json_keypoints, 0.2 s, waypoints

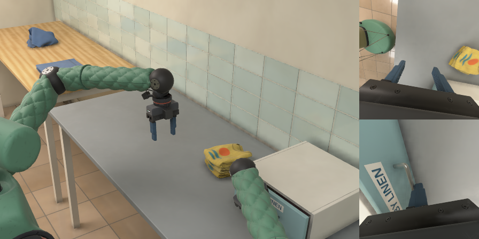R 818 -224 66, 37 -2 -93, -93 4 -37, 0. L 692 151 242, 0 -5 -100, 100 -4 0, 70. Base. Camera -100 -1030 1020, 53 72 -45, 81 -59 1
{"right": {"points": [773.3, -221.7, 177.0, 827.0, -224.2, 69.3, 808.4, -223.5, 61.8]}, "left": {"points": [691.8, 157.4, 362.3, 736.9, 149.4, 242.6, 647.1, 153.0, 242.3]}, "base": [0.0, 0.0, 0.000]}

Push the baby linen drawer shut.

{"right": {"points": [775.4, -222.4, 178.3, 829.3, -224.4, 70.6, 810.7, -223.6, 63.2]}, "left": {"points": [690.5, 157.1, 362.7, 736.4, 148.9, 243.3, 646.6, 152.5, 242.4]}, "base": [0.0, -0.4, 0.000]}
